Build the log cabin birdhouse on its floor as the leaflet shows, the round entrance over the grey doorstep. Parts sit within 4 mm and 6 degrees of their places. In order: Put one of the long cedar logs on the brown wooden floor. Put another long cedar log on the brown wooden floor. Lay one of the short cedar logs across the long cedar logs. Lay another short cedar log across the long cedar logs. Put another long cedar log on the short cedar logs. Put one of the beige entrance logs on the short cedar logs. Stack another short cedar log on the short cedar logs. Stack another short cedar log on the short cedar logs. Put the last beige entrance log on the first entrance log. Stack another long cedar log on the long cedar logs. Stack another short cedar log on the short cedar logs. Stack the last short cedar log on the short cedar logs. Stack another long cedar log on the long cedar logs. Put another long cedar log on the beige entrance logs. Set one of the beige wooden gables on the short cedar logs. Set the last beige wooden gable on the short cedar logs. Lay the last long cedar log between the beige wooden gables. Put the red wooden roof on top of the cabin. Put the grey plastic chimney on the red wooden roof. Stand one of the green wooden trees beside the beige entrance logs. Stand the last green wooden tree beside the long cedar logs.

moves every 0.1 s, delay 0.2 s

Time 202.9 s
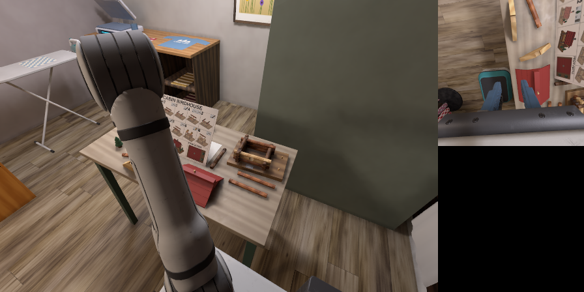C542 R424622397500600500552500585036e465528322 E441542

hold
hold
hold
hold
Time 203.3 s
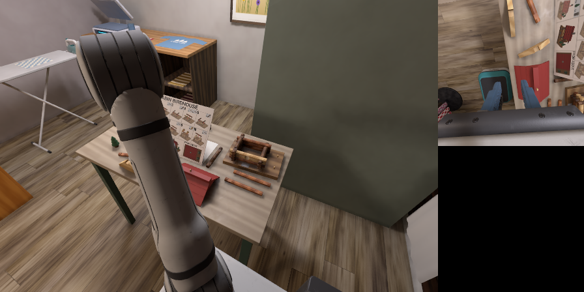C542 R424623397500600500552500585036e467528321 E441542

hold
hold
B496500502
B487500508
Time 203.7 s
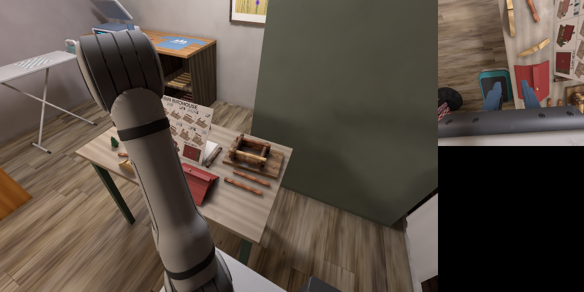C542 R424623397500600500552500585036e466528321 E441542

B479500515
B477499521
B484500520
hold
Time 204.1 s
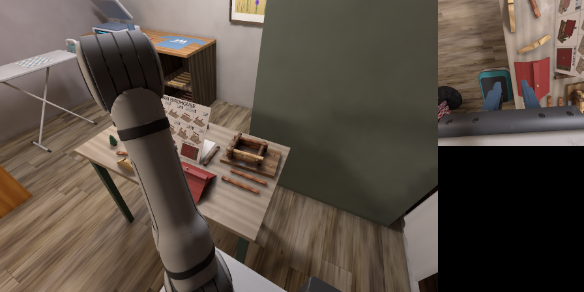C542 R424622397500600500552500585036e465529322 E441542

hold
hold
hold
hold
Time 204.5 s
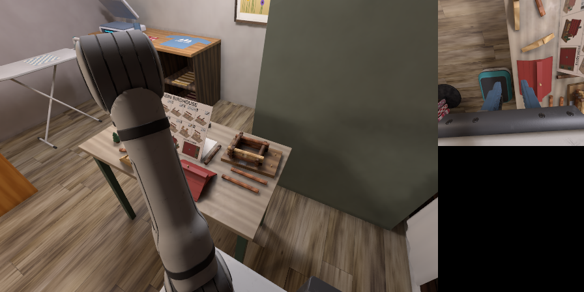C542 R424623397500600500552500585036e467528321 E441542

hold
hold
hold
B500500500
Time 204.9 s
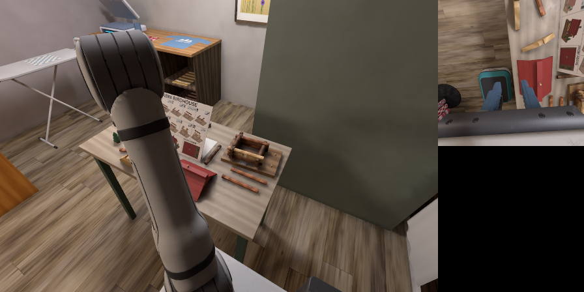C542 R424622397500600500552500585036e466528321 E441542

B504500499
B512500498
B520500496
B523500494
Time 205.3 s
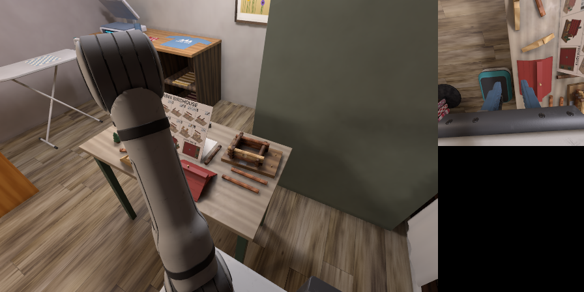C542 R424622397499600501552500585036e466528322 E441542

B518500493
hold
hold
hold
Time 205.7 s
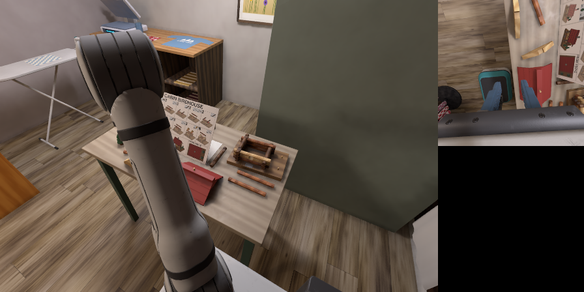C542 R425623397500600500552500585036e467529321 E441542

hold
hold
hold
hold
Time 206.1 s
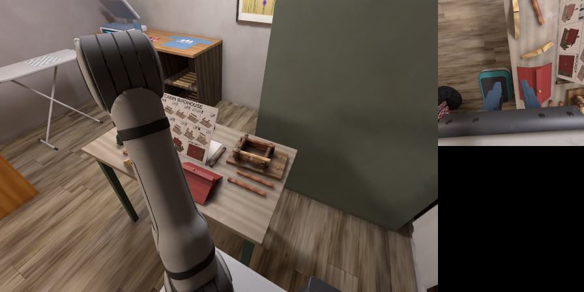C542 R424623397500600500552500585036e466528321 E441542

hold
hold
B498500497
B490500486
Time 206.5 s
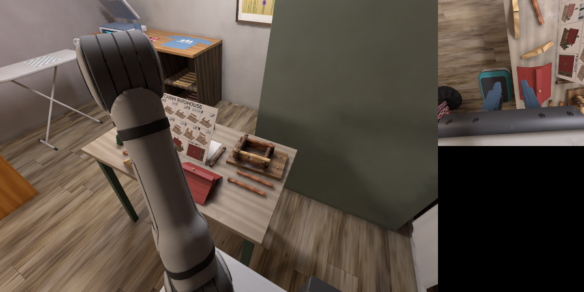C542 R424622397500600500552500585036e466528322 E441542

B480501471
R503498499 B475500461
B480499464
R499501501
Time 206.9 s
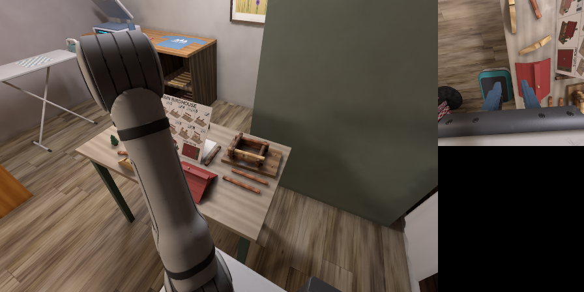C542 R424623397500600500552500585036e465529322 E441542

hold
R497501500
hold
hold
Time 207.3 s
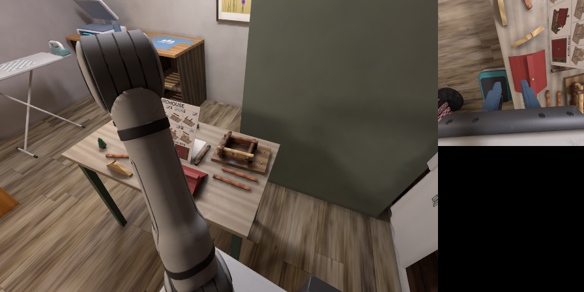C542 R425623397500600500552500585036e467529321 E441542

hold
hold
hold
hold
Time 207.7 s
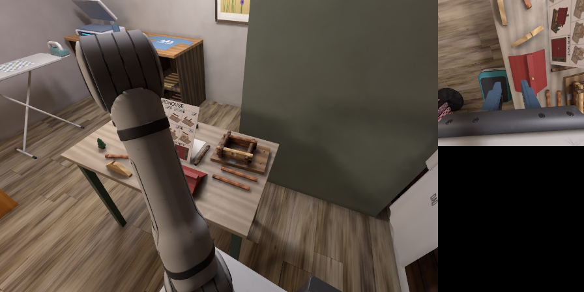C542 R424622397500600500552500585036e466528321 E441542

B502500503
B509500513
B518500527
R497501501 B523501540
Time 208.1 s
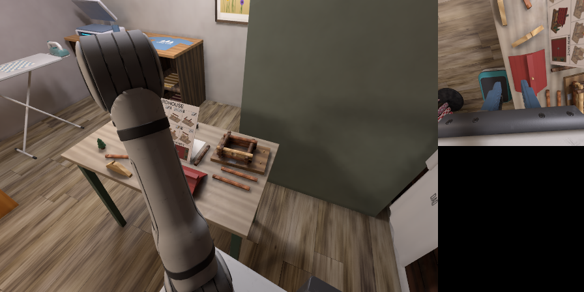C542 R424622397500600501552500585036e466528322 E441542

R497501500 B520501542
B511501533
hold
hold
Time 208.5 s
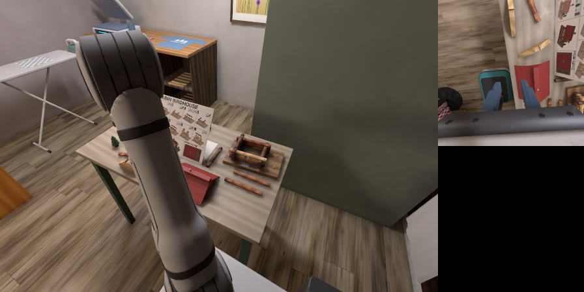C542 R424623397500600500552500585036e468529321 E441542

R501499500
hold
R501500500
hold
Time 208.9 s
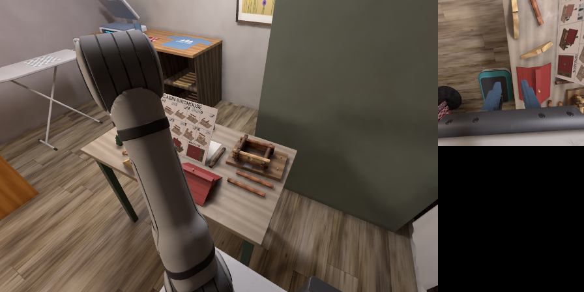C542 R424622397500600500552500585036e466528321 E441542

hold
hold
B497500501
B487500502
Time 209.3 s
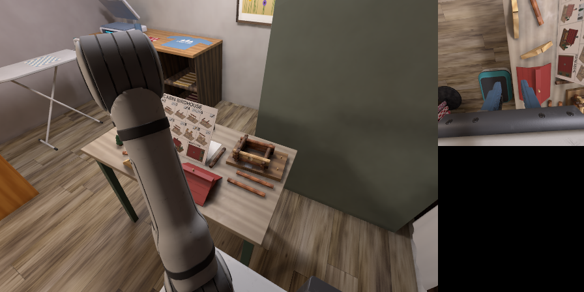C542 R424622397500600500552500585036e466529322 E441542

B478500505
B476500507
B484500508
hold
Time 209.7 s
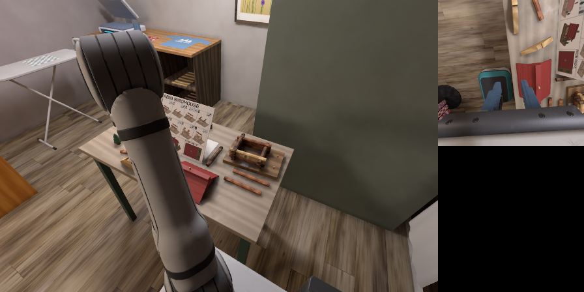C542 R424622397500600500552500585036e465529322 E441542

hold
hold
hold
hold
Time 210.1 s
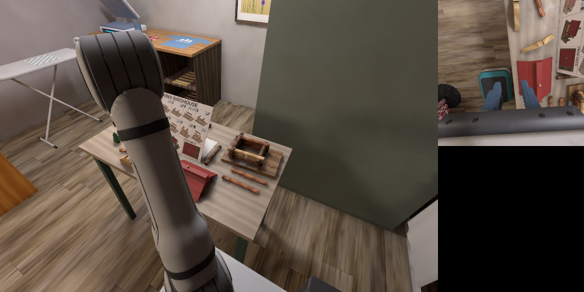C542 R424623397500600500552500585036e467529321 E441542

hold
hold
hold
hold
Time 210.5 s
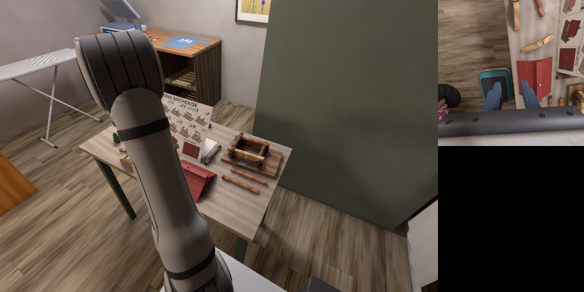C542 R424623397500600500552500585036e466528321 E441542

hold
B501500500
B507500499
B516500497
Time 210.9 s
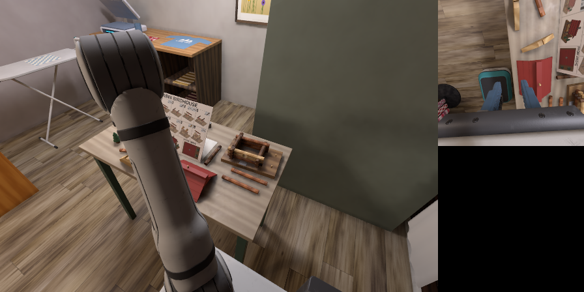C542 R424622397500600500552500585036e466528322 E441542

B522500494
B521500492
B513500492
hold
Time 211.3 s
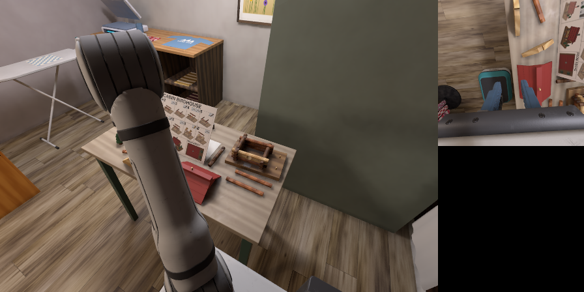C542 R424623397500600500552500585036e468528321 E441542

hold
hold
hold
B498500501
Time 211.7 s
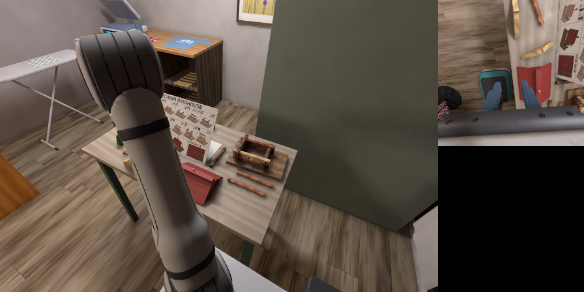C542 R424622397500600500552500585036e466529322 E441542

B490500502
B480500505
B476500506
B480500507
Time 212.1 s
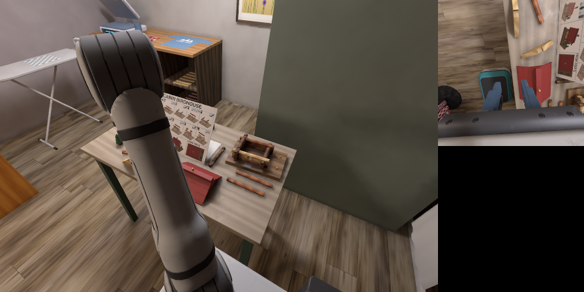C542 R424623397500600500552500585036e466529322 E441542

hold
hold
hold
hold
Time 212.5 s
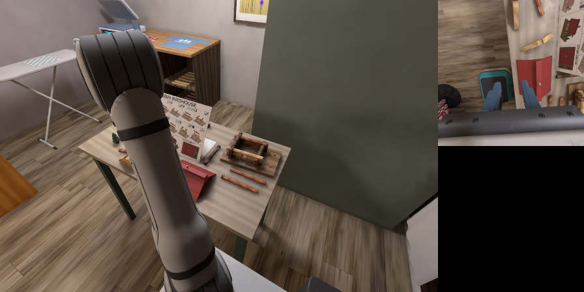C542 R424622397499600501552500585036e465528322 E441542

hold
hold
hold
hold
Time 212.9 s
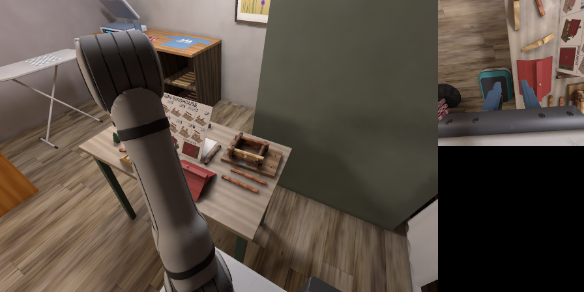C542 R424622397500600501552500585036e466528322 E441542

hold
B502500500
B508500498
B517500496
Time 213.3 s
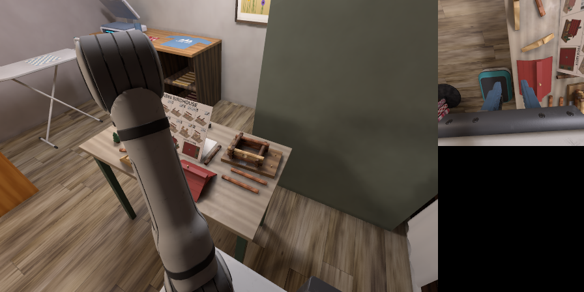C542 R424622397500600500552500585036e466528322 E441542

B523500494
B521500493
B512500493
hold
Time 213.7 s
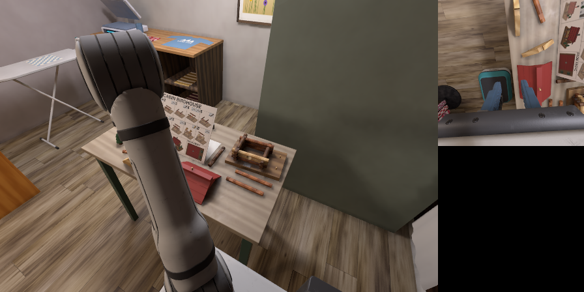C542 R424623397500600500552500585036e467528321 E441542

hold
hold
hold
hold
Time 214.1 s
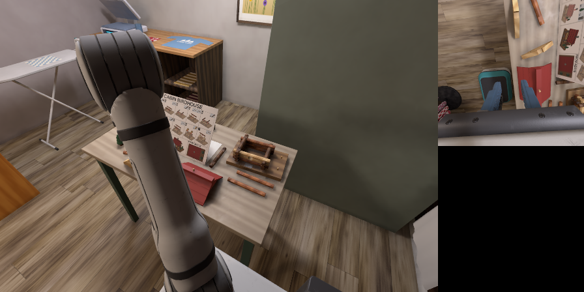C542 R424622397500600501552500585036e466528322 E441542

hold
hold
hold
B499500499
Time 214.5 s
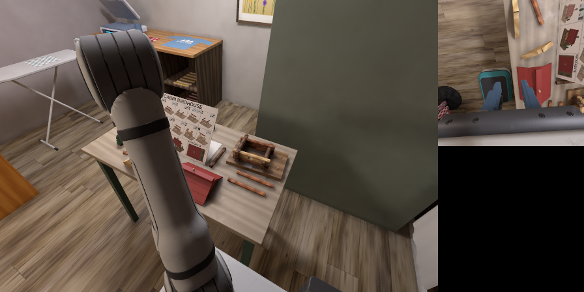C542 R424622397500600500552500585036e466528322 E441542

B493500491
B484500477
R503499499 B477500465
B478499463
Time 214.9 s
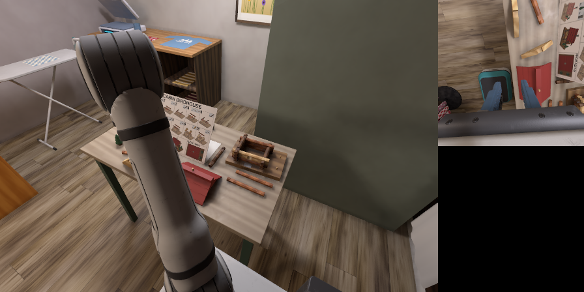C542 R424623397500600500552500585036e466529321 E441542

B487498470
hold
hold
hold
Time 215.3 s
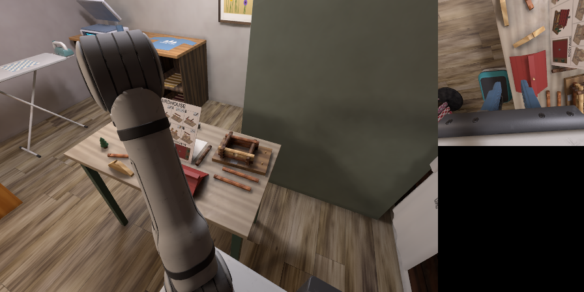C542 R424622397499600501552500585036e465528322 E441542

R501498498
hold
hold
hold
